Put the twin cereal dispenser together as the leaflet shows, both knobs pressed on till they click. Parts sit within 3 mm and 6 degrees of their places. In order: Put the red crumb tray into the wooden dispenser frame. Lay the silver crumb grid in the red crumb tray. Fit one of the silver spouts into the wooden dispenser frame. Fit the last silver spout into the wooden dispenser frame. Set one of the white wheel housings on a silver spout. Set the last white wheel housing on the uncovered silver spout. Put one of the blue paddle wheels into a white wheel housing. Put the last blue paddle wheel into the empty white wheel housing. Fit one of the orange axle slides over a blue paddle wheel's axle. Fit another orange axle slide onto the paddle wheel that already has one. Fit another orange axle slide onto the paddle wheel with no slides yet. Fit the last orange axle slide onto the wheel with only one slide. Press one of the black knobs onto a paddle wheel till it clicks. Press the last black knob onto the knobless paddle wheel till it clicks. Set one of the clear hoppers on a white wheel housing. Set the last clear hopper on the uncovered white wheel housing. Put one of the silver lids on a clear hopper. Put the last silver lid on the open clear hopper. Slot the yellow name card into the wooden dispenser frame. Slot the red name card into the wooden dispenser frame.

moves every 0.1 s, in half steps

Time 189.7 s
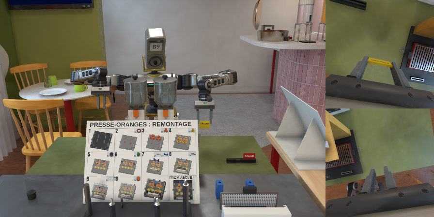C519 R405641667499596470400500503022e356607731 L555659646499597474400500503059e604608713

L472506516
L441514532499500498500
L418522543
L409528548499500498500
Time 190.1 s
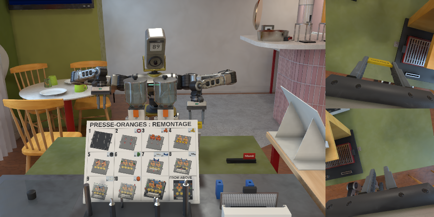C519 R405641667499596470400500503022e356607732 L542662653500596474400501503059e601607710

L407534548e462482449
L407540545499500498500
L407544539
L402548533
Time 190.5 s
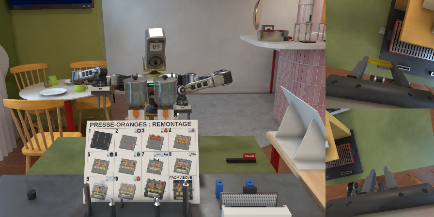C519 R405641667499596470400500503022e356607732 L522671662502596473400503503059e591604697

L399544523501500502500
L399540517503500503500e409504430
L415530511501500504500
L437518509501500504500
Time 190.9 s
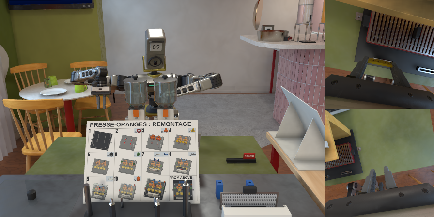C519 R405641667499596470400500503022e356607732 L503679665500596474400501503059e573605683

L465508506
hold
hold
hold
